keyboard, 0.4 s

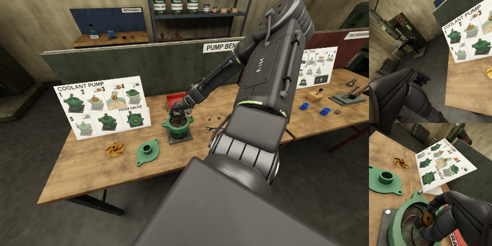R -36 469 463, -1 100 -2, -90 0 44, 38, tips 13 14 104, 20 64 105, 5 65 105, -8 34 55, -18 33 50. L -476 294 121, 0 100 0, 83 0 -56, 81, tips 13 10 103, 18 -89 104, 3 -90 105, -11 -90 102, -24 -88 86. Base. Head -56 48. Camera 599, 0 74 67, 100 0 0

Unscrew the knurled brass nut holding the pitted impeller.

R> d2 k3 e45 j5
